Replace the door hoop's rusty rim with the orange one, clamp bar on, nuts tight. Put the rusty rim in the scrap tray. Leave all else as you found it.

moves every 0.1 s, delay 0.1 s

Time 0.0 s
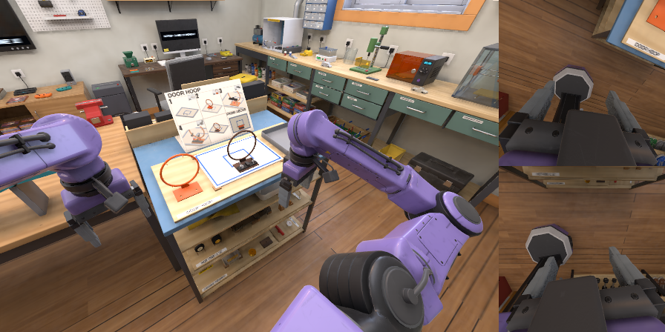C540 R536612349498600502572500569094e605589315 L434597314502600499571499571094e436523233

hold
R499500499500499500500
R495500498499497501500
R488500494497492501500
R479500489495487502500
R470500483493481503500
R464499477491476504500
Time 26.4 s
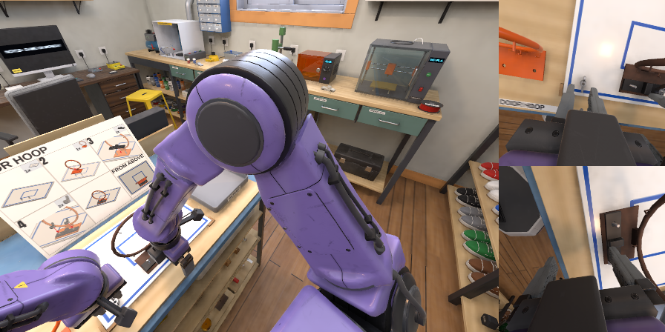C540 R453643316490599504418490556094e504520295 L422635289478596516555499583027e416525221

R514500533
R499500528
R485500517
R474499499
R472499482
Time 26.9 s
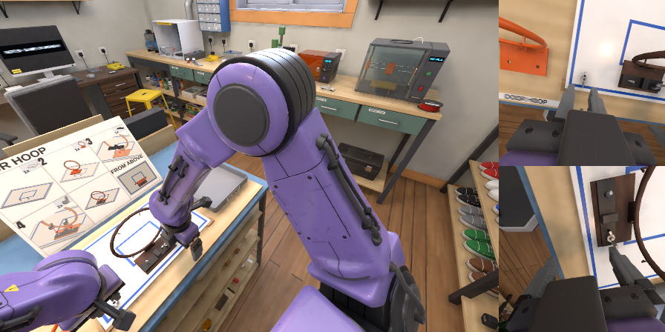C540 R454643326490599503418490556094e505521301 L423632287478596516555499583027e416524219

R479499472
R490500468
R505499474
R518499483
R527500501
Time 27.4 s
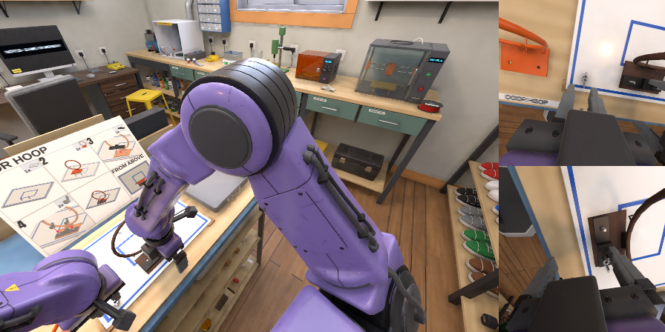C540 R448643317490599504418489556094e502522295 L423633288478596516555499583027e417524219

R529500517
R521500528
R510500530
R493500524
R480499514
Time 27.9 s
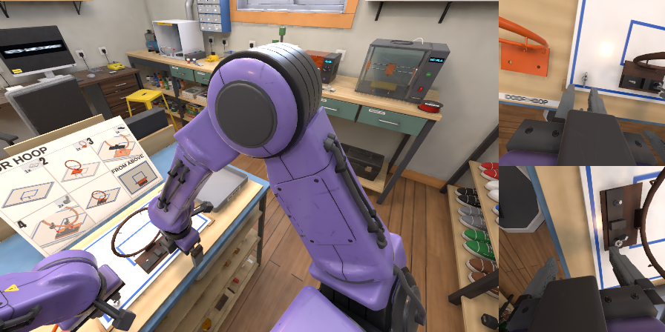C540 R457643323490599504418489556094e507520300 L423633287478596516555499583027e416524219

R473500497
R473500481e482506483
R481500472
R492499471
R507498477
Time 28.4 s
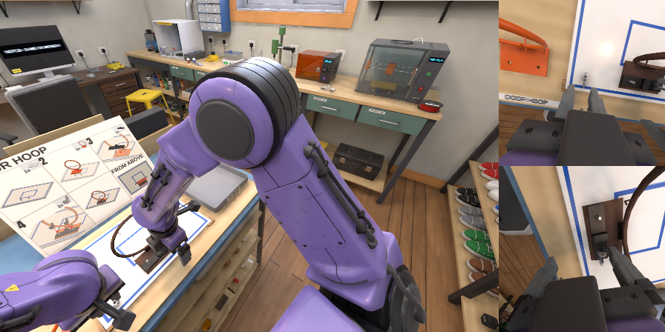C540 R448643321490599504418490556094e502523297 L423633287478596516555499583027e417524219

R519499486
R526500503
R526500520
R518501531
R509502532
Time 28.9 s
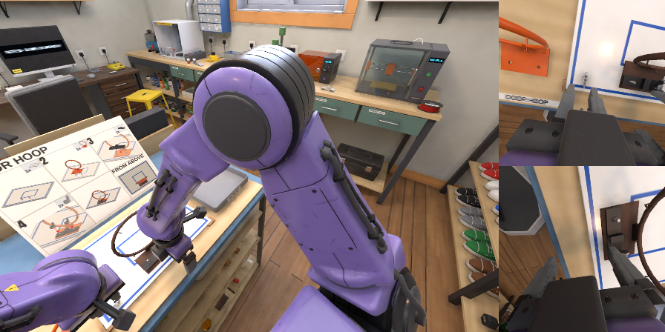C540 R455642318490599504418489556094e506519296 L423632288478596516555499583027e417524219

R494501525
R482500513
R474499495
R473500479
R482500470
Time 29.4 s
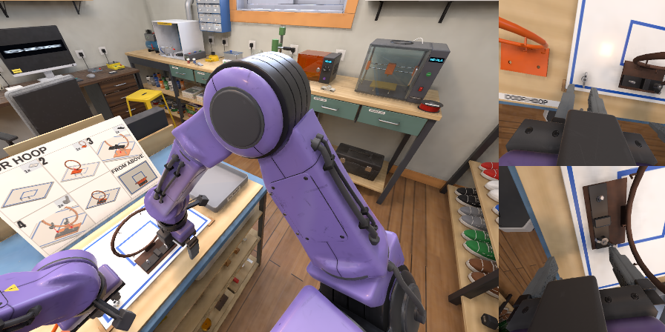C540 R452643326490599504418490556094e505522301 L423632287478596516555499583027e417524219

R493499468
R509499475
R520499486
R526500505
R526500522
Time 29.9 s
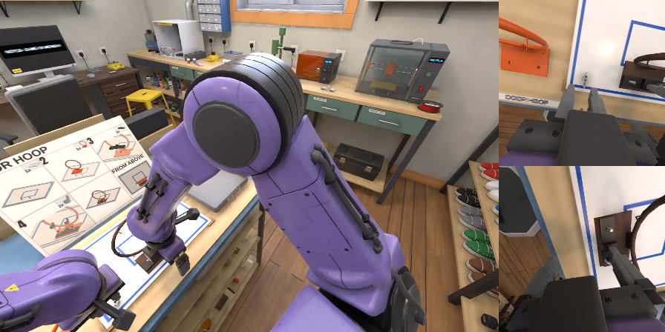C540 R450643316490599504418489556094e503521294 L423633288478596516555499583027e417524219

R517500531
R506501532
R491501523
R480501511
R473500493e483508490
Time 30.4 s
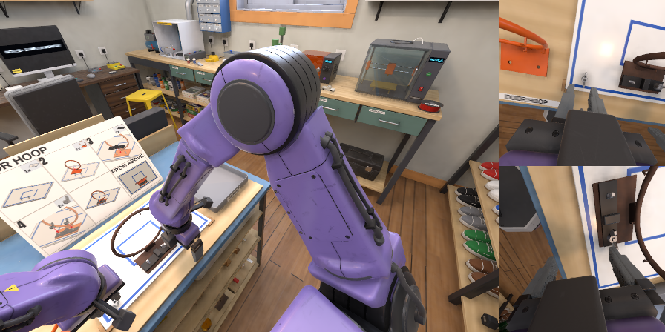C540 R456643326490599503418490556094e507521302 L423632287478596516555499583027e416524219

R473500477
R483499469
R495498470
R507498478
R513499487
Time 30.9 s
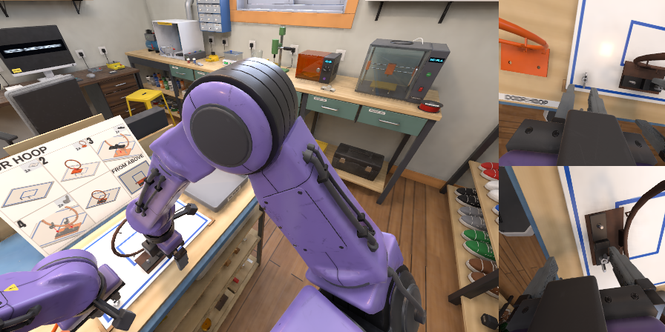C540 R448642318490599504418490556094e502522295 L423632288478596516555499583027e417524219

R514500495
R511500500
R507500502
hold
hold
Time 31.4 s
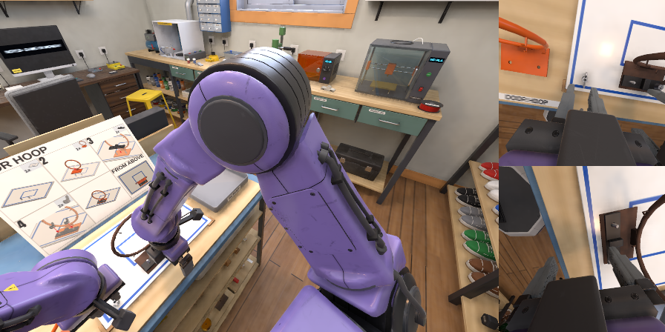C540 R452642315490599504418490556094e504520294 L423632288478596516555499583027e417524219

hold
hold
R501493499
R501488498
R501488498e512494507
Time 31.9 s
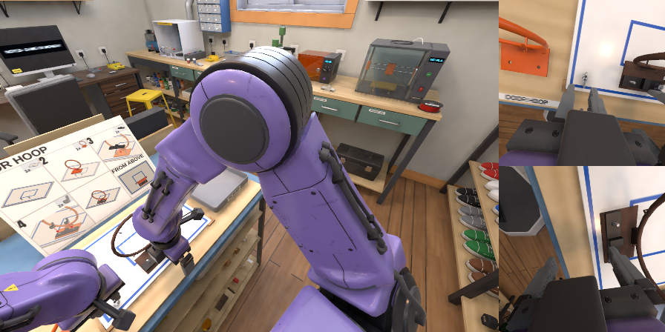C540 R452642316490599504418490556094e505520294 L423632288478596516555499583027e417524219

Re513498521
Re514502532
Re515506535
Re516509537
Re517512538
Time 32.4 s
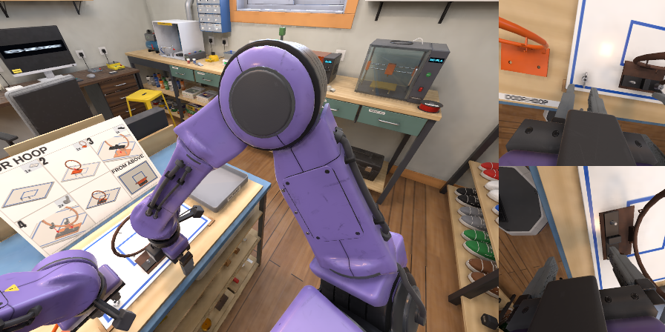C540 R453639315490599504418490556094e510519302 L423633288478596516555499583027e417524219

Re517515540
Re518519541
Re519523542
R500500501500503501460e517524537
R499499503499510502460e512515522
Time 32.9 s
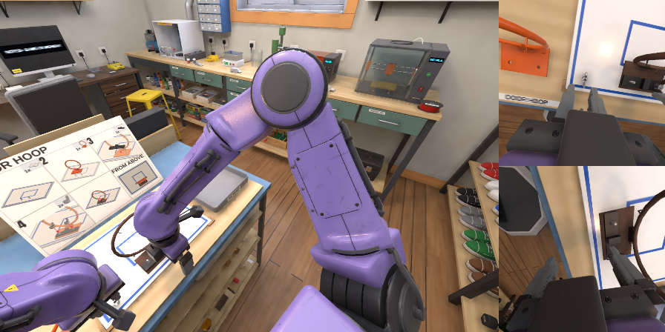C540 R453639315490599504418490556094e518526320 L423632288478596516555499583027e417524219

R498498505498519504460
R496497507497529505466
R495497509497537507500
R494498510496542508500e496487485
R494498511496544509500
